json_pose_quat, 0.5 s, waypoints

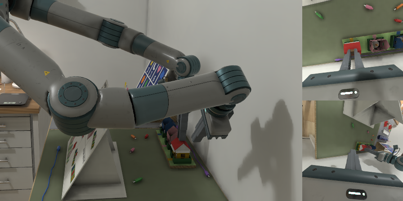R 691 -318 1021, -5 65 -76, -5 75 65, 0. L 725 -33 905, 0 0 -100, 2 100 0, 13. Base. Camera 393 -1230 1412, 17 94 -29, 99 -16 5
{"right": {"position": [0.691, -0.318, 1.021], "rotation": [0.012, 0.033, -0.937, -0.348], "gripper": 0.000}, "left": {"position": [0.725, -0.033, 0.905], "rotation": [0.001, -0.009, -1.000, 0.001], "gripper": 0.013}, "base": [0.000, 0.000, 0.000]}

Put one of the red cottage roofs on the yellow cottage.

{"left": {"position": [0.725, -0.034, 0.901], "gripper": 0.009}}
